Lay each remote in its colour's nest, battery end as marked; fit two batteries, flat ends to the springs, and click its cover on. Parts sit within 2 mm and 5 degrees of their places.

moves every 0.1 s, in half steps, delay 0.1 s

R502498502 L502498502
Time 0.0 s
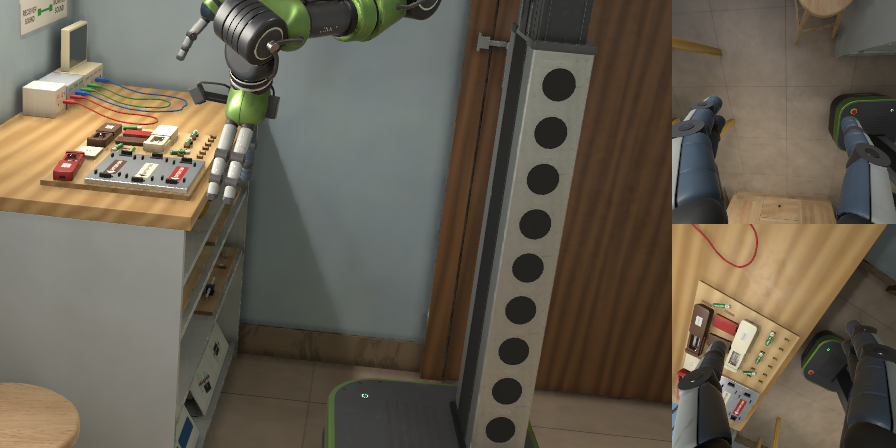C519 R440603830487599503585509552126t500425646i512574647m488574647e543545806 L477604594490599493516508598126t500575645i512426647m488426647e534533646

B501499504
B504495513
R502500500 B508491526
B512487538
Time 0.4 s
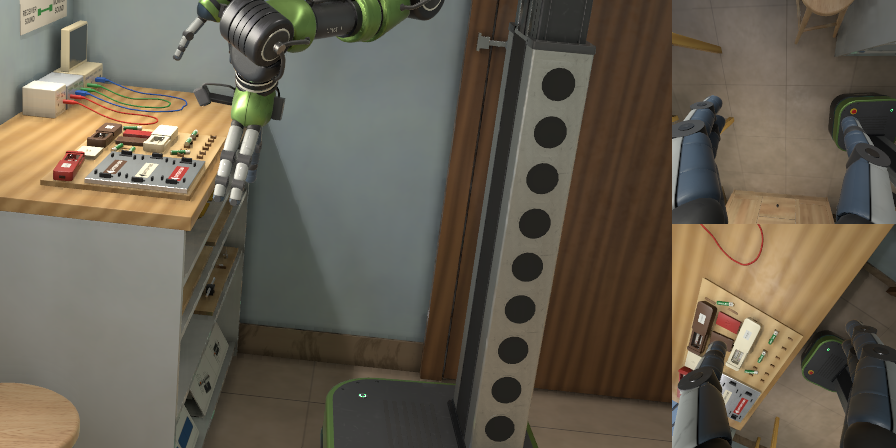C519 R434603825487599503582509557126t500425646i512574647m488574647e539545806 L483604590490599493510508599126t500575645i512426647m488426647e536533646

B516483549
B519479559
B521477567
B523476572
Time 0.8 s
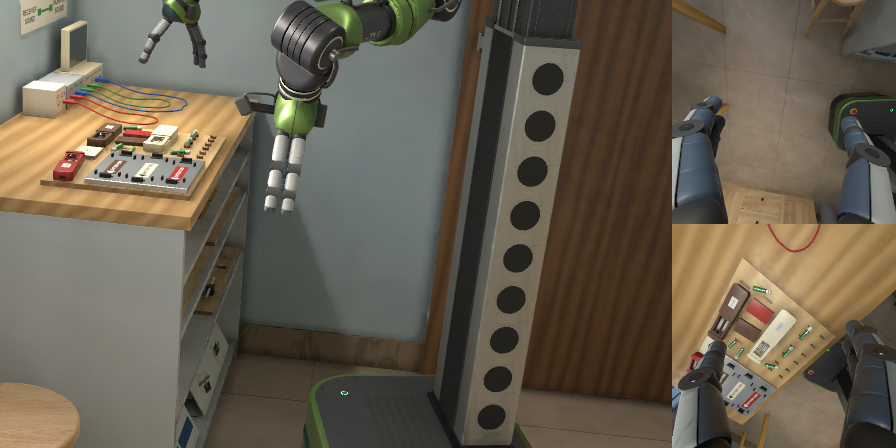C519 R412603804487599500570509571126t500425646i512574647m488574647e520545805 L503603583492599491492508599126t500575645i512426647m488426647e545533647

L504498501 B525475576
B525474577
B524475575
B522477570
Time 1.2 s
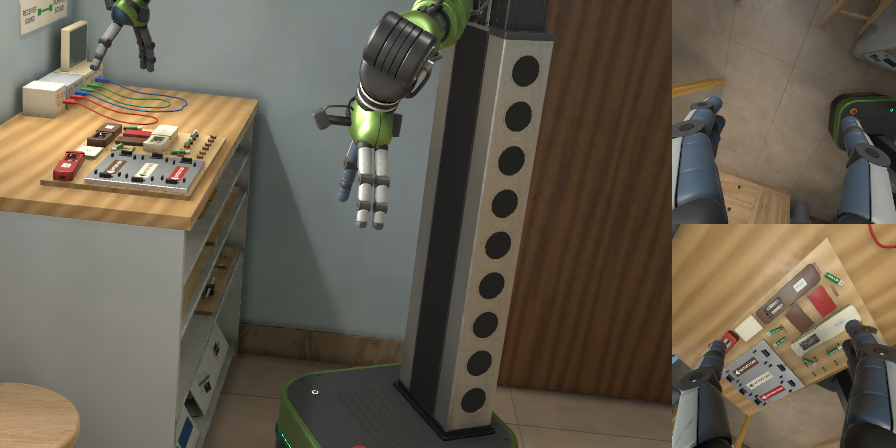C519 R393603777487599498555509583126t500425646i512574647m488574647e496545799 L527604579494599490472508596126t500575645i512426647m488426647e556533650

B520479564
B518481556
B515484546
B510488534
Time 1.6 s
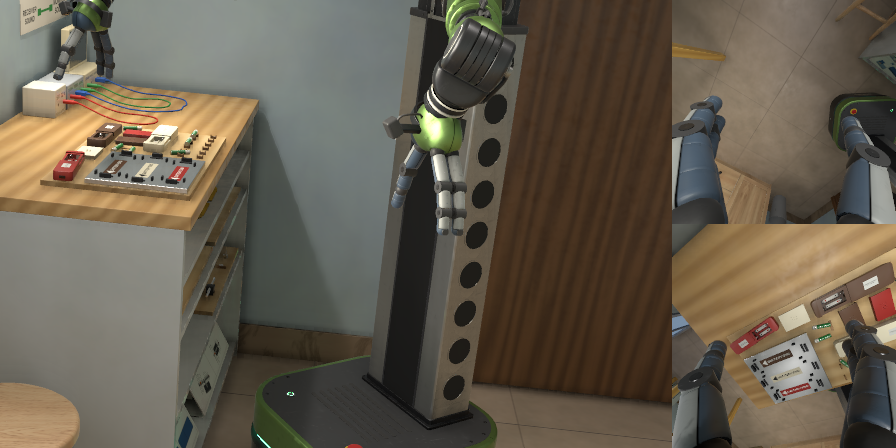C519 R382603752488599496540509591126t500425646i512574647m488574647e480545791 L547603579496599489456508590126t500575645i512426647m488426647e564533655

B506492522
hold
hold
hold
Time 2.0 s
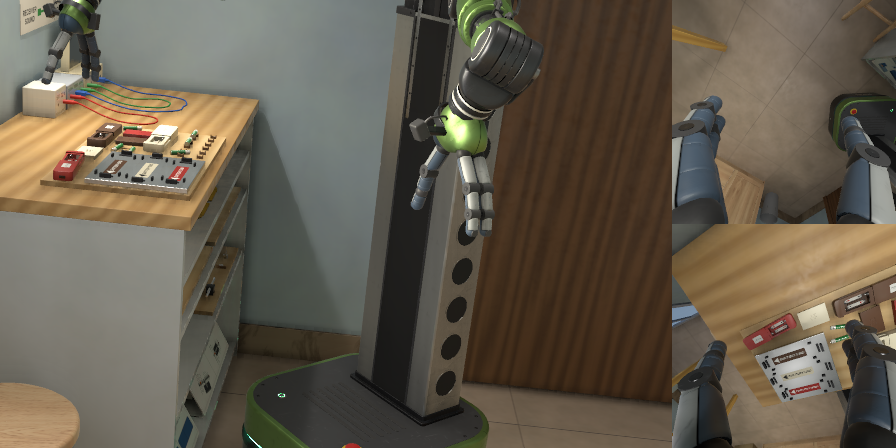C519 R380603746488599495536509593126t500425646i512574647m488574647e477545789 L552603580496599488453508588126t500575645i512426647m488426647e566533656

hold
hold
hold
hold
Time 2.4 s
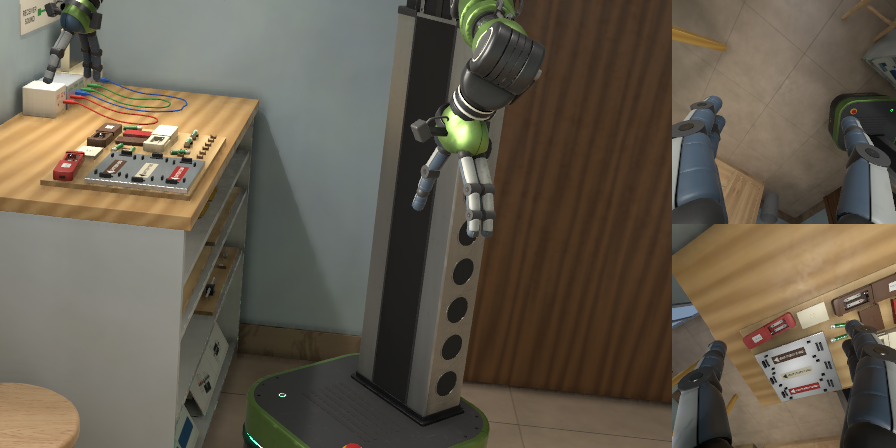C519 R380603746488599495536509593126t500425646i512574647m488574647e476545789 L552604580496599489453508588126t500575645i512426647m488426647e566533656

hold
hold
hold
R503506507496490510500t500508500i500492500m500492500
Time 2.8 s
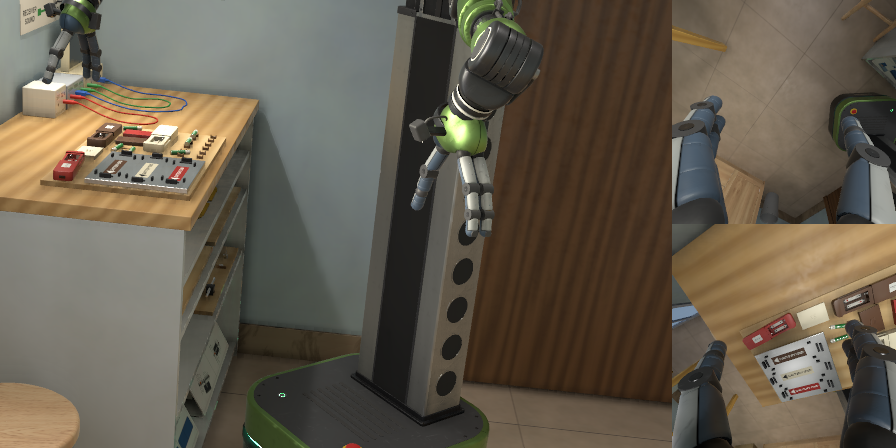C519 R380603746488599495536509593126t500425646i512573647m488573647e476545789 L552604580496599488453508588126t500575645i512426647m488426647e566533656

R504512511495476519500t500512500i500488500m500488500
R507518519495458528500t500511500i500489500m500489500
R506516527499444530500t500510499i500490499m500490499
R505514529505434529500t500511500i500489500m500489500
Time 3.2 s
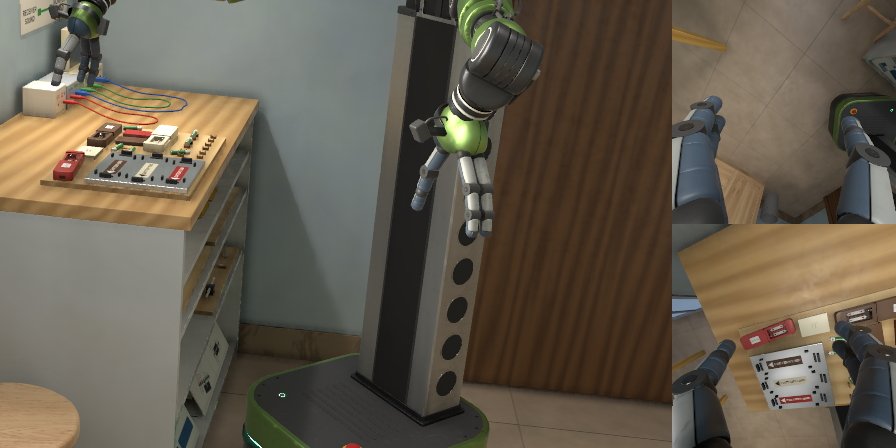C519 R381606749474596488508514599101t500440646i512558647m488558647e480546791 L552604580496599489453508588126t500575645i512426647m488426647e566533656

R505512529510430526500t500511500i500489500m500489500
R505512529516430525500t500512500i500488500m500488500
R505510529518430525500t500511500i500489500m500489500
R505510529522432524500t500511500i500489500m500489500
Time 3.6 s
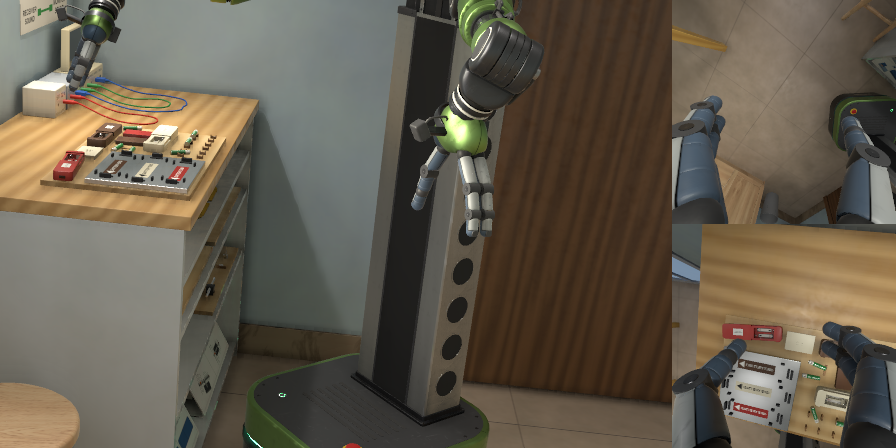C519 R381608754465592484465503593074t500454646i512545647m488545647e480546792 L552604580496599489453508588126t500575645i512426647m488426647e566533656

R507508530523432522500t500511500i500488500m500488500
R507508530527432521500t500512500i500488500m500488500
R505506529529432521500t500504500i500497500m500497500
R503506529529434519500t500513497i500491498m500491498
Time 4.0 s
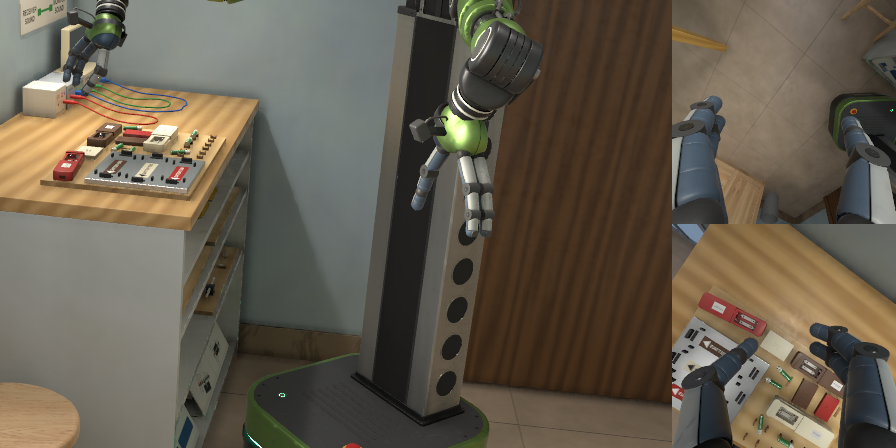C519 R382609758460590483434485574053t500465646i512534647m488534647e478546792 L552604580496599488453508588126t500575645i512426647m488426647e566533656

R505506529531434519500t500503499i500497499m500497499
R505506529534436518500t500511498i500491499m500491499
R505506529536436518500t500497501i500501501m500501501
R506506527536436516500
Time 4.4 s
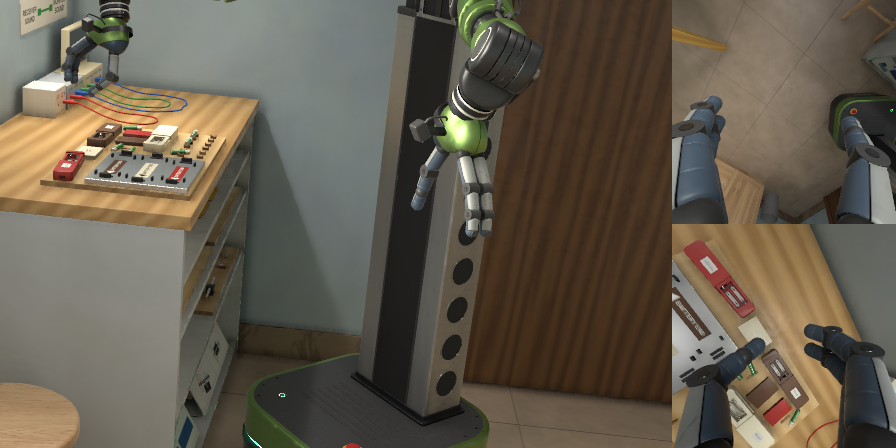C519 R383610763456588483414465538039t500473644i512528646m488528646e477546792 L552604580496599488453508588126t500575645i512426647m488426647e566533656

R506506527536436516500
R508508528536436514500
R505506529538436514500
R505506529539436512500
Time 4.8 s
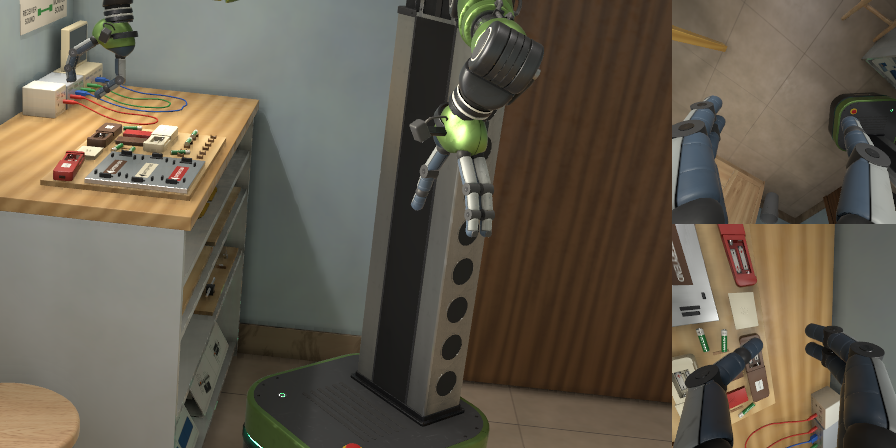C519 R383612768454587485412453493047t500468645i512531647m488531647e478546791 L552604580496599488453508588126t500575645i512426647m488426647e566533656

R505506529539436510500
R505506529539436508500
R506506527539436508500
R506506527541436509500
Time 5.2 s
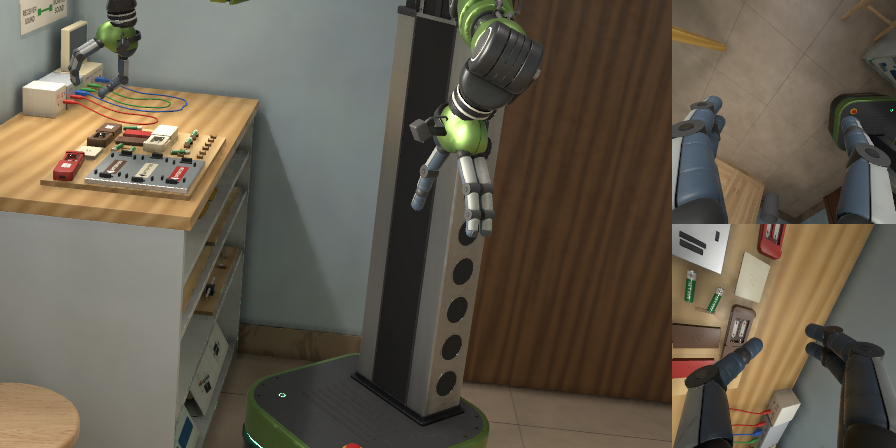C519 R384613773454588488430456444047t500467645i512531647m488531647e480546791 L552604580496599488453508588126t500575645i512426647m488426647e566533656

R505506529539438506500
R505506529540436504500
R505508529540436503500
R506508527540436503500
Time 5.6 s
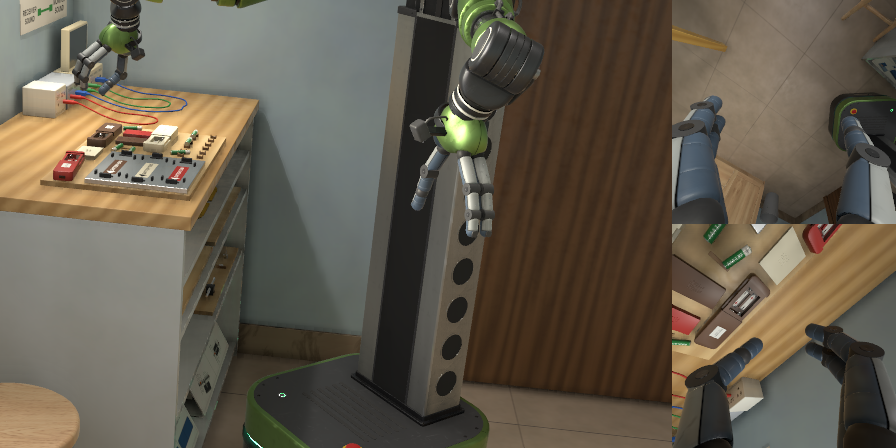C519 R385614778456589491460472413047t500467645i512531647m488531647e484547791 L552604580496599488453508588126t500575645i512426647m488426647e566533656

R504508527538436500500
R504508527539436498500
R505508529537436496500
R505506529537436494500
